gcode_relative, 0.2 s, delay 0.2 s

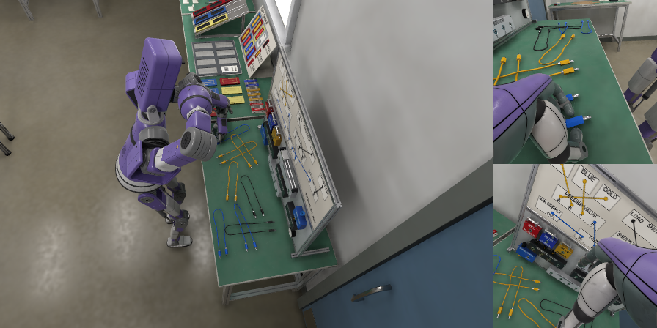R 291 6 504, 0 0 -100, 100 0 0, 72, tips 15 -12 123, 15 106 124, 6 44 74, -10 40 66. L 304 238 -3, -47 -14 -87, -29 96 0, 12, tips 17 -28 106, 18 -66 107, 7 -44 74, -10 -40 66. Base. Camera 153 -886 1576, 17 50 -85, 98 -19 8

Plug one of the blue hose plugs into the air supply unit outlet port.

T1 G91 G1 X0.0 Y0.0 Z0.0 A0.0 B0.0 C0.0 S71.6
T2 G91 G1 X0.0 Y0.0 Z0.0 A0.0 B0.0 C0.0 S13.0
